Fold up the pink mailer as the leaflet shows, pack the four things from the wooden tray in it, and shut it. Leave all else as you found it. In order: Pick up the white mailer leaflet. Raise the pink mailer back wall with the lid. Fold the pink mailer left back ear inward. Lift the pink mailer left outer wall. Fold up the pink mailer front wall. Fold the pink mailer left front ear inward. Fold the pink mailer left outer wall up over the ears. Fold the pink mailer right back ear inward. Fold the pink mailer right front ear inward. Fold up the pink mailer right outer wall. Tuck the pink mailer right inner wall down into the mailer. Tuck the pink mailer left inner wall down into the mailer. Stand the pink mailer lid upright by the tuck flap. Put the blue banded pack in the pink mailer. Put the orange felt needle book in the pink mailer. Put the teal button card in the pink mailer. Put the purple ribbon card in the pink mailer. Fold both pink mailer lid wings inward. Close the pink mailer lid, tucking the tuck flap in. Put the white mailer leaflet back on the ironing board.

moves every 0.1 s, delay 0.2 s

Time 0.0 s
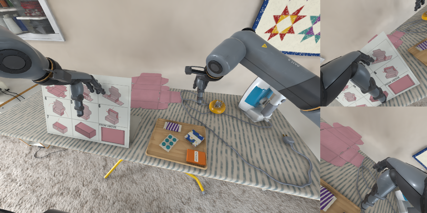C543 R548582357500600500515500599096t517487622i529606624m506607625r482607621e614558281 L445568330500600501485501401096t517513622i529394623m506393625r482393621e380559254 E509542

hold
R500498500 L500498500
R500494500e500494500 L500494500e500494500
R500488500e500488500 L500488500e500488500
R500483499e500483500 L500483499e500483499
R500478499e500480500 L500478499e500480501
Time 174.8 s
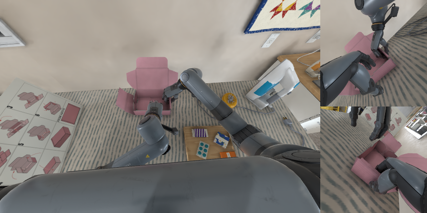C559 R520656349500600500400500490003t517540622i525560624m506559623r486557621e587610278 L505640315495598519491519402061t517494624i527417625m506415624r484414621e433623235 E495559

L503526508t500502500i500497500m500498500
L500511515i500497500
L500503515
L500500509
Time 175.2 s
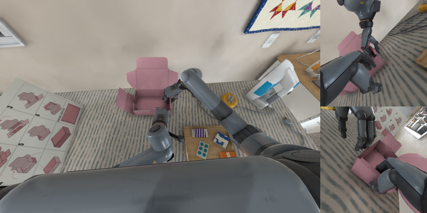C559 R521656349500600500400500490003t517539622i525560624m506559623r487557621e587610278 L509650317495598520490520402057t517490624i527417625m506416624r484415621e434623235 E495559

L499493496m500496501
L502483493m500494501
L508474505m500498501e511502513
L514475518m500501500
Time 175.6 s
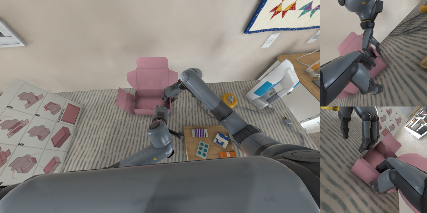C559 R520656349500600500400500490003t517539622i525560624m506559623r487557621e587610278 L509646317496598520490520402060t517491624i527415625m506414625r484415621e435623235 E495559

L518489524m500501500e516499531
L516502521e506496531
L508504511e501497518
hold
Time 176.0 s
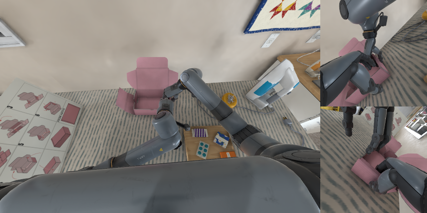C559 R520656349500600499400500490003t517540622i525560624m506559623r487557621e587610278 L515641326495598520490519402060t517492624i527415625m506415625r484415621e440623248 E495559

R500501500
hold
L500500501
Rm500493497
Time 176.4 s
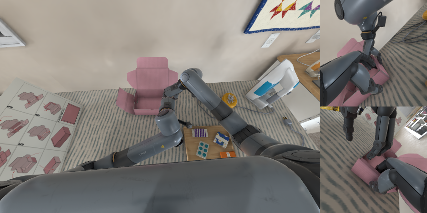C559 R520656349500600500400500490003t517540622i525560624m506559623r487557621e587610278 L516641326496598520490519402060t517492624i527415625m506415625r484415621e440623249 E495559

L500500501
hold
L499500501
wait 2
L500507500501501500500
L500513500502501501500
R499502500500501500500 L499513500
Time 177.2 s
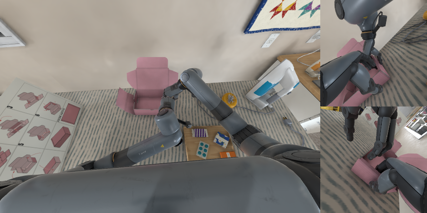C559 R520656349500600500400500490003t517540622i525560624m506559623r487557621e587610278 L516642327496598520490520403060t517492624i527415625m506415625r484415621e440623249 E495559

R498503499 L500511500
R498504498500502500500 L499512500
R497505498500502500500 L499516500
R496506498t504525488i499484494 L498519501
